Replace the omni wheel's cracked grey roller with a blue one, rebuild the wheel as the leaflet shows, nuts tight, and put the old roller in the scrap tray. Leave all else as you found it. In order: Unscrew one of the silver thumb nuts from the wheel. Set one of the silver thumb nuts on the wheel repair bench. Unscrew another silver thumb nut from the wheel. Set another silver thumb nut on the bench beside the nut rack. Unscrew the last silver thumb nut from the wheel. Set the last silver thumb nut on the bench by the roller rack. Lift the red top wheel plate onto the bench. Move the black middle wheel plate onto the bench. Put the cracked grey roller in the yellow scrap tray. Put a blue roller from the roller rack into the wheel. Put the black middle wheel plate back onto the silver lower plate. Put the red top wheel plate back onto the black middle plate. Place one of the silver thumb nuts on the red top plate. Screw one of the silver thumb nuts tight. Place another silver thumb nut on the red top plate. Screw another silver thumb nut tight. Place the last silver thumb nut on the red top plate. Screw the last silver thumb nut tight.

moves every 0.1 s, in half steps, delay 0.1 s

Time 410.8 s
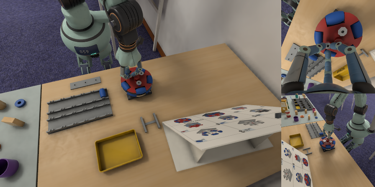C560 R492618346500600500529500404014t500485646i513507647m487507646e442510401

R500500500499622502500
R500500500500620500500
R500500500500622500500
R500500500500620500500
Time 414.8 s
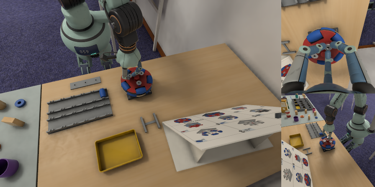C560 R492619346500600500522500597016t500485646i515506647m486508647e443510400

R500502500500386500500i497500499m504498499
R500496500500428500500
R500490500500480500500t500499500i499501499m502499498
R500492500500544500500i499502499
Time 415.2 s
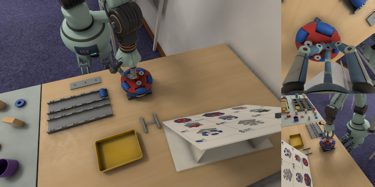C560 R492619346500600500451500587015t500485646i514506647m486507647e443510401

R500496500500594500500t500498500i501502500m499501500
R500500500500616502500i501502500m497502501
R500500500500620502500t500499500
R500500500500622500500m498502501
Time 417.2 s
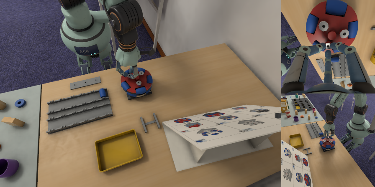C560 R492618346500600500451500413014t500485646i513507647m487508646e442509401

R500500500500620502500
R500500500500618502500
R500500500500622500500
R500500500498622500500
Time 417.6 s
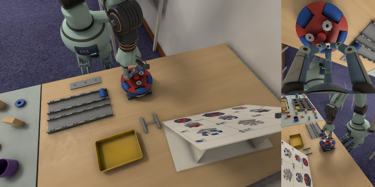C560 R492618346500600500402500483014t500485646i513507647m487508646e442510401

R500500500499610502500
R500500500500568502500
R500500500500526500500
hold
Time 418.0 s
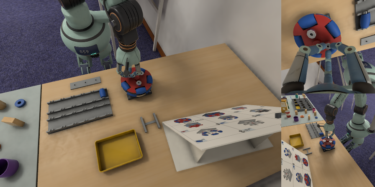C560 R492618346500600500417500556014t500485646i513507647m487508646e442510401

hold
R500508500
R500516500500490500500
R500512500500450500500
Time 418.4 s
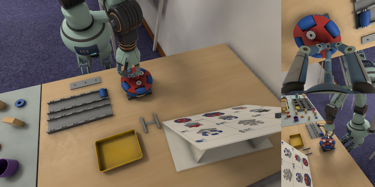C560 R492618346500600500417500556014t500485646i513507647m487508646e442510401

R500506500500406500500
R500506500502384500500
R500506500502378500500
R500506500500378500500
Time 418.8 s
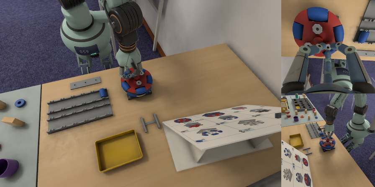C560 R492619346500600500400500491014t500485646i513508647m487507646e443510400

R500506500500376498500
R500506500502378500500
R500506500502378500500
R500506500502378500500m500501501
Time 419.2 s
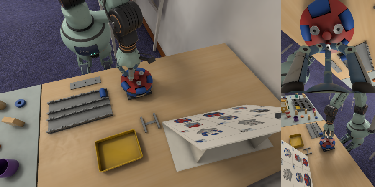C560 R492619346500600500436500423014t500485646i513508647m487507646e443510400

R498506500500380500500
R500506500500380500500i501498500
R500506500502380500500
R498506500502378500500
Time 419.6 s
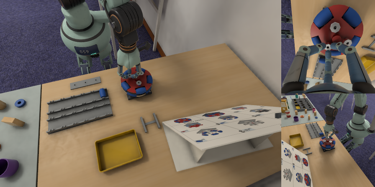C560 R492619346500600499521500402015t500485646i513508647m487508647e443510400

R498506500500378500500t500501501
R500506500500378500500m500499500
R500506500502378500500
R500506500502378500500
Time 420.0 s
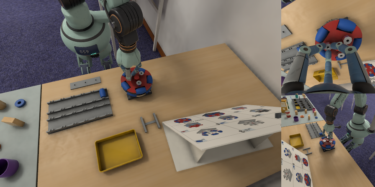C560 R492619346500600499589500455015t500485647i514508647m487509647e443510400

R500506500500378500500i499497500
R500506500500380500500t500500499m500498499
R500506500502380500500
R500506498502376500500i499497499m501498499
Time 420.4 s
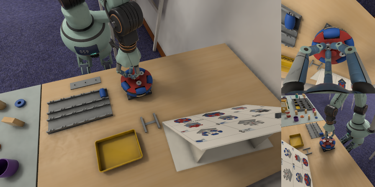C560 R492619346500600500591500542015t500485647i513508647m486508647e443510400

R500506498500376498500
R500506498500378498500t500501500
R500504498500378500500
R500504498500378500500
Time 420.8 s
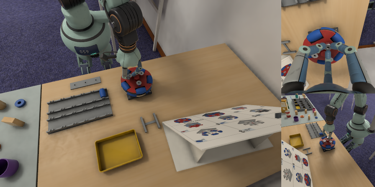C560 R492619347500600500523500597015t500485646i513508647m486508647e443510400

R500504500500386500500m502499499
R500496500502428500500
R500490500502480500500t500499500i501499499m501500499
R500492500500544500500i501501500
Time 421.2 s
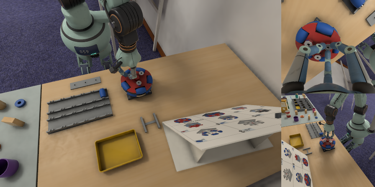C560 R492619346500600500451500587015t500485647i513506647m486507647e443510400

R500496500498594500500t500498500i502503501m499501501
R500500500498614500500i501503501
R502500500500618500500
R500500500500622500500m499501500
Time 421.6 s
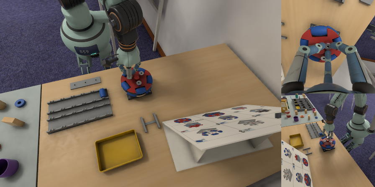C560 R492618346500600500504500600017t500483647i515508647m486508647e442510401

R500500500500622502500t500501499i499499499m502499499
R500500500500622502500t500505498i494496497m507497497
R500500500500622502500t500501500i499499500m501500500
R500500500500620500500t500506498i492496496m507496496
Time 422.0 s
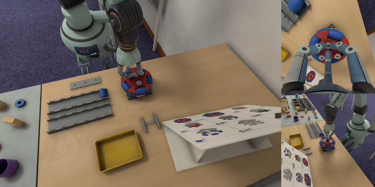C560 R492618346500600500581500558014t500484646i513507646m488507646e442510401

R500500500498618500500t500511494i486492491m514492491
R500500500500620502500t500499501i502501501m498501501
R500500500500622500500
R500500500500620500500
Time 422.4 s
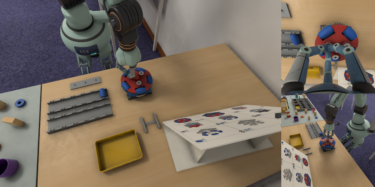C560 R492618346500600500596500473000t500491643i507503643m494503643e442510401

R500500500500620500500
R500500500500620502500i501501501m498501501
R500500500500620502500
R500500500498620500500
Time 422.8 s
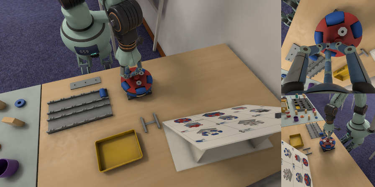C560 R492618346500600500538500408013t500485646i513507646m488507646e442510401

R500500500498620500500
R500500500500622500500
R500500500500620500500
R500500500500620502500
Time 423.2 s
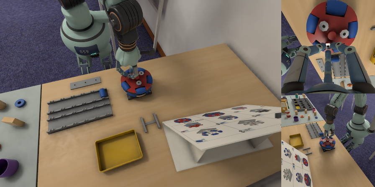C560 R492618346500600500452500412014t500485647i513507647m487507647e442510401

R500500500500620502500
R500500500498620500500
R500500500498620500500
R500500500500620500500
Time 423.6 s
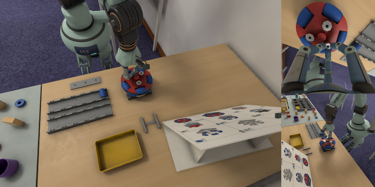C560 R492618346500600500401500483014t500485647i513507647m487507647e442510401

R500500500500610502500
R500500500500570502500
R500500500500528500500
hold
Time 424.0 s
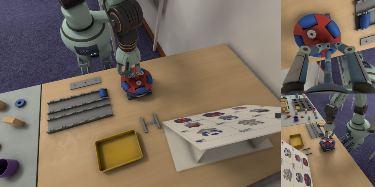C560 R492618346500600500416500555014t500485647i513507647m487507647e442510401

hold
R500508500
R500516500500490500500
R500512500500450500500
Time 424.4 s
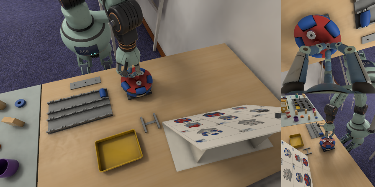C560 R492618346500600500417500556014t500485647i513507647m487507647e442510401

R500506500500406500500
R500506500500384500500
R500506500500378500500
R500506500500376500500i501499500
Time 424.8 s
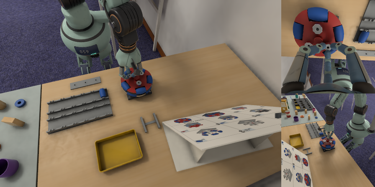C560 R492619346500600500400500503014t500485647i512508647m487507646e443510400

R500506500502378500500
R500506500502378500500m501502500
R500506500501376498500
R498504500501378498500
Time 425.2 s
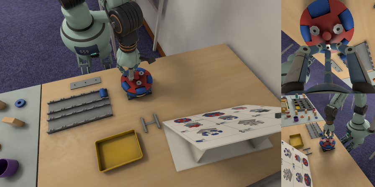C560 R492619346500600500445500416015t500484647i512508646m486507646e443510400

R498504500500378500500t500501500i501498501
R500506500500376500500m501500501
R500506500500378500500i501498500
R500506500500378500500t500502499
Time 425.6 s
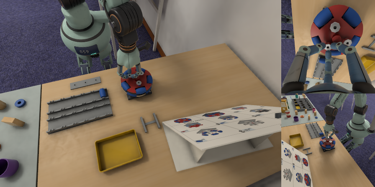C560 R492619346500600500521500402016t500484647i513508647m487509647e443510400

R500506500502380500500
R498506500502376500500i501498500m501499499
R498506500500378500500
R500504500500380500500t500502499i500497500
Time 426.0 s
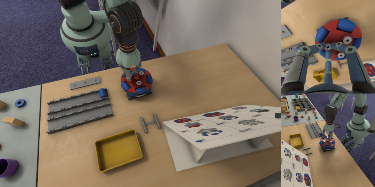C560 R492619346500600500590500456016t500484647i514508647m487509647e443510400

R500504500500378500500
R500504500500378500500t500502500
R500504500500378500500i498498500
R500504500500376500500t500502500m502498499
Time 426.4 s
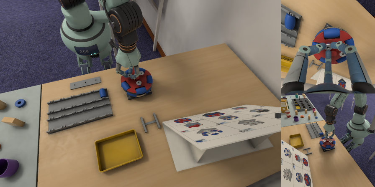C560 R492619346500600500591500542016t500485646i515507647m486508647e443510400

R500504500502378500500i497499499
R500504500502380500500
R500506500500376500500m503498499
R500504500500378498500t500502499
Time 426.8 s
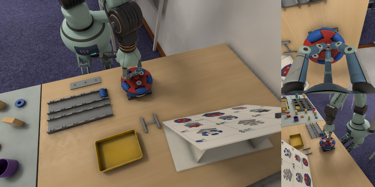C560 R492619346500600500523500597016t500485647i514507647m486508647e443510400

R500504500501384498500i497499499
R500498500500428500500m504498499
R500490500500482500500t500500499i499500499m503500498
R500490502500544500500
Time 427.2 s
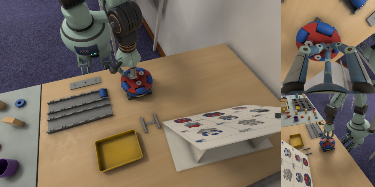C560 R492619346500600500451500587015t500485647i513507647m486507647e442510401

R500496500500594502500t500498500i502501500m499501499
R500500500500616502500t500498501m497501501
R500500500500622500500
R500500500498622500500i501501500m498501501
